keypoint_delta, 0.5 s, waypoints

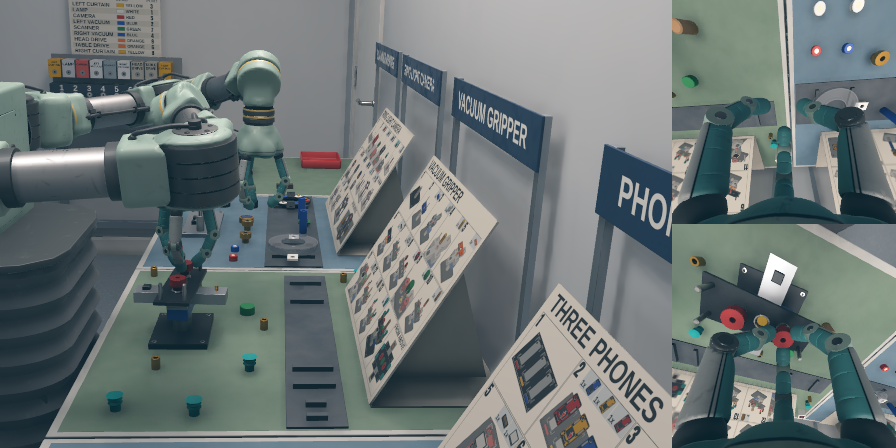R -229 408 1140, 0 100 0, 9 0 100, 20, tips 0 -19 146, 15 8 146, -16 8 146. L -138 374 1406, 0 100 0, -50 0 87, 35, tips 0 25 147, 23 -13 146, -22 -13 146. Base. Camera 523, 1 28 96, 100 -4 0

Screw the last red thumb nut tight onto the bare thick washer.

R500499500523500498476500503t500496501i503502500m498501500 L500500500498500504502500496t500500500i500500500m500500500 B500500500
